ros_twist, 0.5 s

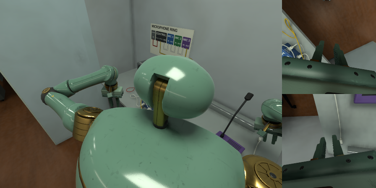R 451 -469 941, 5 -37 -93, 38 86 -32, 19. L 346 334 998, 0 0 -100, -26 97 0, 27. Base. Camera -118 -41 1507, 73 32 -60, 38 -92 -2

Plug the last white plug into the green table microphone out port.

right_twist: {linear: {x: 0.157, y: -0.098, z: -0.127}, angular: {x: -0.20, y: 0.11, z: 0.11}}
right_gripper: {position: 0.019}
left_twist: {linear: {x: 0.000, y: 0.000, z: 0.000}, angular: {x: 0.00, y: 0.00, z: 0.00}}
left_gripper: {position: 0.027}
cmd_vel: {linear: {x: 0.000, y: 0.000}, angular: {z: 0.000}}
